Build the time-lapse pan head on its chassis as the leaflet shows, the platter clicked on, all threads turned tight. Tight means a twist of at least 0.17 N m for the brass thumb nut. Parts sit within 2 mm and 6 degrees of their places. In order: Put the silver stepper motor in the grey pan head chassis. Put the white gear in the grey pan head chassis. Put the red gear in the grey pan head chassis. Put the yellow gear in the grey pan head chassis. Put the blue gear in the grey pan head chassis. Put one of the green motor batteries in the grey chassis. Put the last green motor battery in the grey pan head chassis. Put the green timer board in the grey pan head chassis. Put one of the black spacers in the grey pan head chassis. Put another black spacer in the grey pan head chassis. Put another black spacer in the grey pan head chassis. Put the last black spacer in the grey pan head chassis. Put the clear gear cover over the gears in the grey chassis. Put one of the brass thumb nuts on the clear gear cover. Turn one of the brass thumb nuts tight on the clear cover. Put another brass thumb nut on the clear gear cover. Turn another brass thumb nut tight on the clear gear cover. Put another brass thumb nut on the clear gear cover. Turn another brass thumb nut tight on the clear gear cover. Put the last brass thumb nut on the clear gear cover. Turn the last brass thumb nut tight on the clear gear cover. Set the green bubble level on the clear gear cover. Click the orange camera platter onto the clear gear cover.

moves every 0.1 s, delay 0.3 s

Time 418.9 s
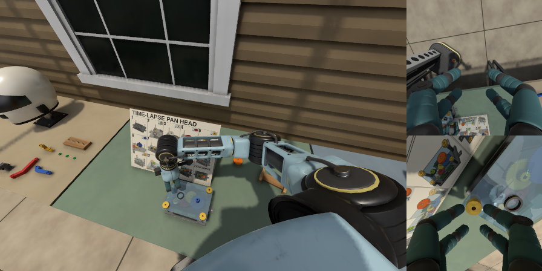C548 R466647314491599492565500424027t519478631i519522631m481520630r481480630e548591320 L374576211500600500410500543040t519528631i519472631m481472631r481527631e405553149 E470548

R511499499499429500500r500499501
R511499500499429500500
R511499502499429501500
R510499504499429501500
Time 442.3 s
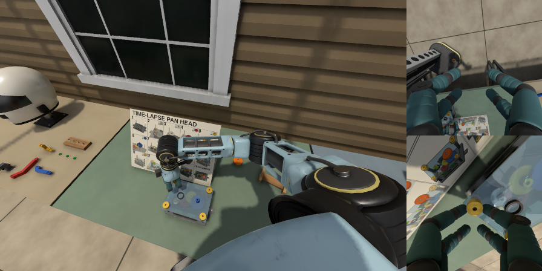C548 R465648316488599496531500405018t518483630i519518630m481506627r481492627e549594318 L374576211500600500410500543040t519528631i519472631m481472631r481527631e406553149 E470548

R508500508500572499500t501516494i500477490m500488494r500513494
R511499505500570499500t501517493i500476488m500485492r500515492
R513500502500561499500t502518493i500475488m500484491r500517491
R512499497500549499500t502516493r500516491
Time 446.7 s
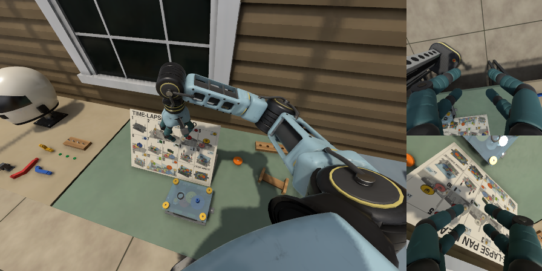C548 R479593349491598517412500452030t519477631i519523632m481523631r481477631e556565330 L374576211500600500410500543040t519528631i519472631m481472631r481527631e405553148 E470548

R526503557505488503500
R523522552505489503500
R521538546505489503500
R519551540505489503500
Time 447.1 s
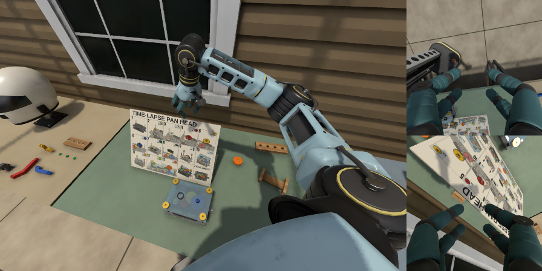C548 R487587367486597519419499442030t519477631i519523632m481523631r481477631e562560330 L374576211500600500410500543040t519528631i519472631m481472631r481527631e406553148 E470548

R518560536505489504500
R515563531504490504500
R513563526504491503500
R510561519503493502500
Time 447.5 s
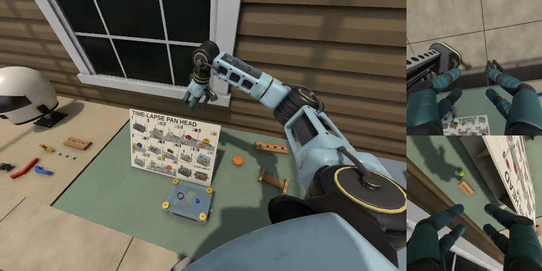C548 R493600382480596521427499432030t519477631i519523632m481523631r481477631e566565328 L374576211500600500410500543040t519528631i519472631m481472631r481527631e406553148 E470548

R508558513503495501500
R504555506502497501500
R502552501
R501551499
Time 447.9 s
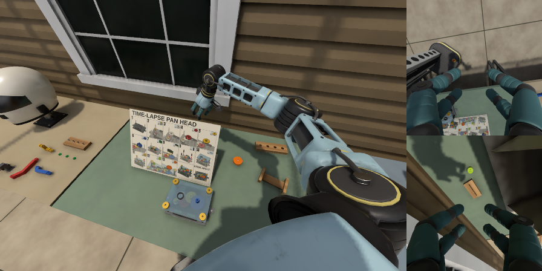C548 R497620391475594521435499424030t519477631i519523632m481523631r481477631e566571326 L374576211500600500410500543040t519528631i519472631m481472631r481527631e405553148 E470548

R501549498
R500544497
R500538497
R500529497
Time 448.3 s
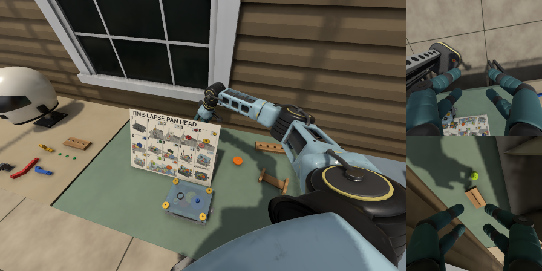C548 R497637393473594522436500423030t519477631i519523632m481523631r481477631e563577325 L374576211500600500410500543040t519528631i519472631m481472631r481527631e405553148 E470548

R501519498
R501511498
hold
hold
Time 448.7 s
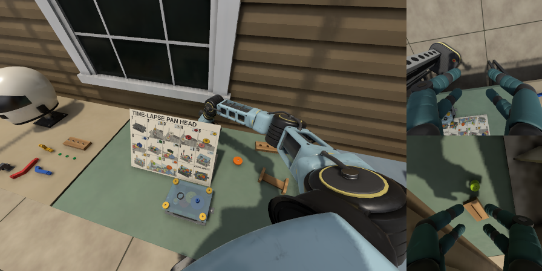C548 R497649393473594522436500423030t519477631i519523632m481523631r481477631e561581324 L374576211500600500410500543040t519528631i519472631m481472631r481527631e405553148 E470548

hold
hold
R501506499
R501513499
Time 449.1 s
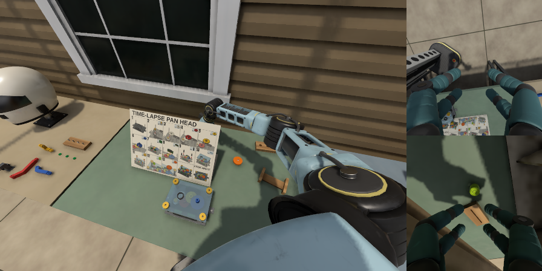C548 R498651393474594522436500423030t519477631i519523632m481523631r481477631e560582324 L374576211500600500410500543040t519528631i519472631m481472631r481527631e405553148 E470548

R501523499
R501529498
R502526498
R502518499
R502509499
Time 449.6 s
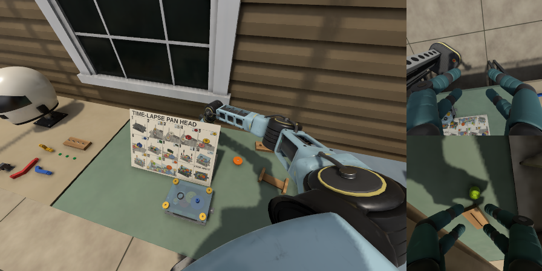C548 R498658393474594522436500423030t519477631i519523632m481523631r481477631e558584323 L374576211500600500410500543040t519528631i519472631m481472631r481527631e405553148 E470548

R501504499
hold
Rt500505501i500494500m500495500r500506500
Rt500509501
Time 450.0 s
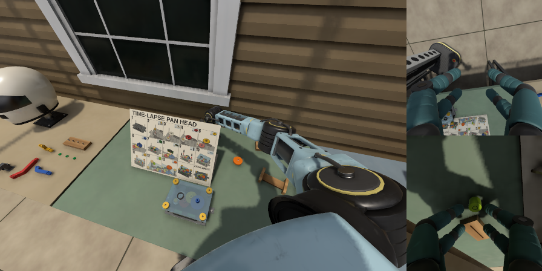C548 R498662392473594522436500423030t519477631i519523632m481523631r481477631e556586322 L374576211500600500410500543040t519528631i519472631m481472631r481527631e406553148 E470548

Rt500504500i500494499m500495500
Rt500505500i500494500m500495500r500506500
Rt500501500i500497500m500498500r500502500
Rt500505498i500494498m500496498r500505498
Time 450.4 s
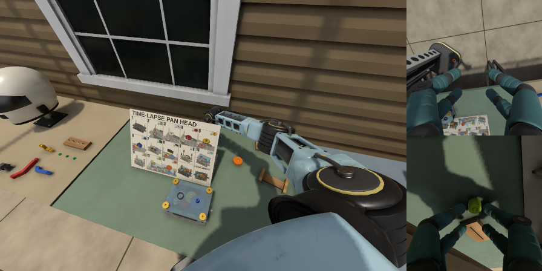C548 R498662392474594522436500423020t519483632i519519632m481519631r481481631e556586322 L374576211500600500410500543040t519528631i519472631m481472631r481527631e406553148 E470548

Rt500508497i500490496m500492497r500509496
Rt500508497i500488495m500491496r500510496
Rt500508497i500488495m500492497
hold
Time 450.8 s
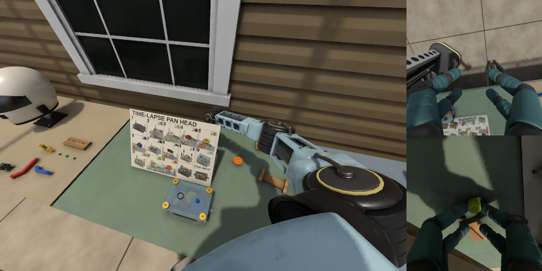C548 R498662392474594522436500423016t519485631i519517631m481515630r481486631e556586322 L374576211500600500410500543040t519528631i519472631m481472631r481527631e405553148 E470548

hold
R501494499
R501488499
R501477499
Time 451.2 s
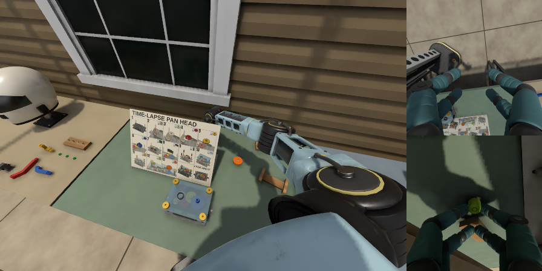C548 R498662392474594522436500423014t519485630i519516631m481508627r481493628e556586322 L374576211500600500410500543040t519528631i519472631m481472631r481527631e405553148 E470548

R501467499
R501455500
R501446500
R501440500
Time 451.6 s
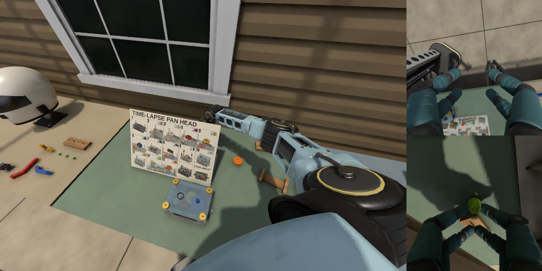C548 R498656392474594522436500423014t519486630i519516631m481507627r481493628e559584323 L374576211500600500410500543040t519528631i519472631m481472631r481527631e406553148 E470548

R500437500
R500436498
R500436496
R498435491499498500500
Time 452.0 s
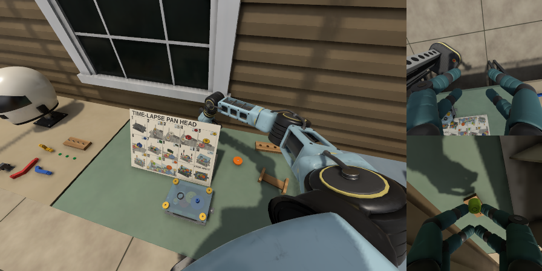C548 R498637392474594523436500423014t519486630i519516631m481507627r481493628e565577325 L374576211500600500410500543040t519528631i519472631m481472631r481527631e405553148 E470548

R496434485499496500500
R494432477499494500500
R492431470499493500500
R490432464500492500500
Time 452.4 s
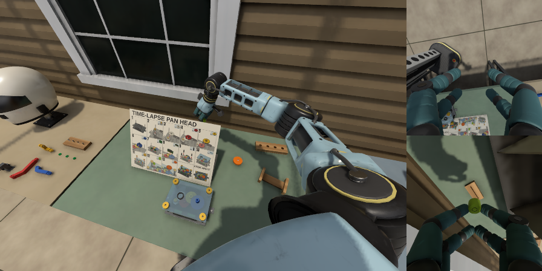C548 R497613389473594522438500422014t519486630i519516631m481507627r481493628e568570326 L374576211500600500410500543040t519528631i519472631m481472631r481527631e405553148 E470548

R489435459499491500500
R487446453499490500500
R486460447499490500500
R484481442499490500500
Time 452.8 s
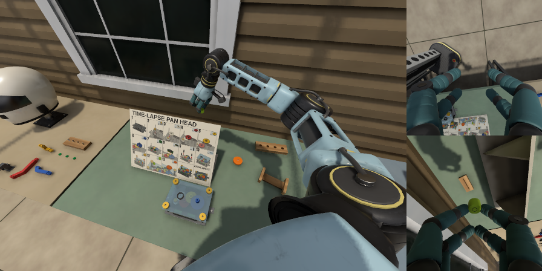C548 R494594379472594520444501417014t519486630i519516631m481507627r481493628e570564327 L374576211500600500410500543040t519528631i519472631m481472631r481527631e405553148 E470548

R483501439499490500500
R483522439499490500500
R484537440499490500500
R485548442499490500500
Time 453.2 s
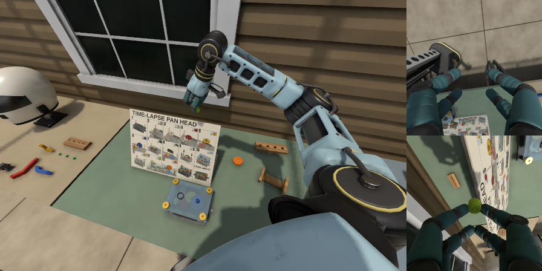C548 R488585361470594517453501412014t519486630i519516631m481507627r481493628e572562327 L374576211500600500410500543040t519528631i519472631m481472631r481527631e405553148 E470548

R485554443498490500500
R485557444499490500500
R485558444499490500500
R486558444499490501500
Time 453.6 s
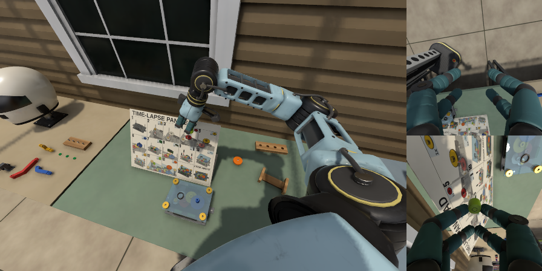C548 R482599342469594514463501407014t519486630i519516631m481507627r481493628e573568325 L374576211500600500410500543040t519528631i519472631m481472631r481527631e405553149 E470548

R486557444499490501500
R487557446499491501500
R487555448499491500500
R489549454500492500500
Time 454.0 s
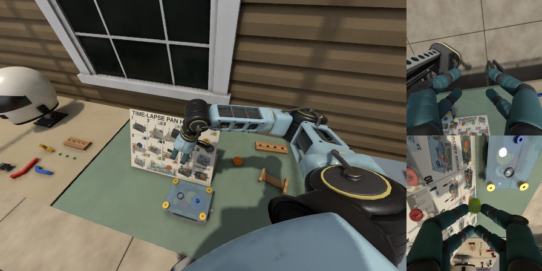C548 R477619323467594509474501404014t519486630i519516631m481507627r481493628e571577323 L374576211500600500410500543040t519528631i519472631m481472631r481527631e405553149 E470548

R491542462500493500500
R494531473500495501500
R497521483e494509496
R499512491
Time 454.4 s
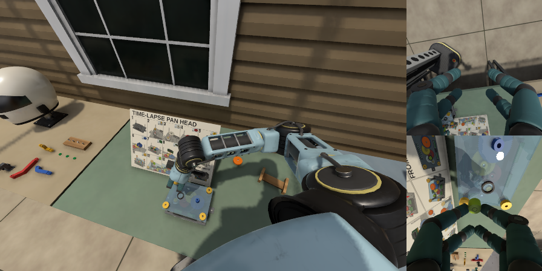C548 R472638307467594506484500401014t519486630i519516631m481507627r481493628e566586320 L374576211500600500410500543040t519528631i519472631m481472631r481527631e405553149 E470548

hold
hold
hold
hold
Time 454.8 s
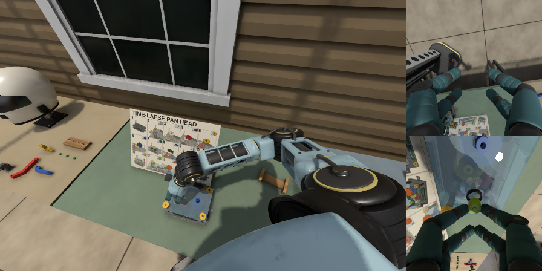C548 R471642304466594505485500401014t519486630i519516631m481507627r481493628e564589319 L374576211500600500410500543040t519528631i519472631m481472631r481527631e405553149 E470548

R502500500499500500500
R502501501498500501500
R503503502
R503504502498500502500
R503505501
R502506500
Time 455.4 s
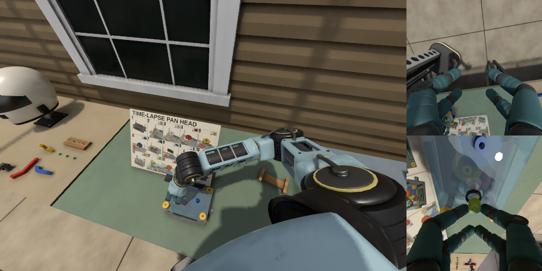C548 R471643304465594504485498401014t519486630i519516631m481507627r481493628e565589319 L374576211500600500410500543040t519528631i519472631m481472631r481527631e405553149 E470548

R501506500
R501505500
R501503500
hold
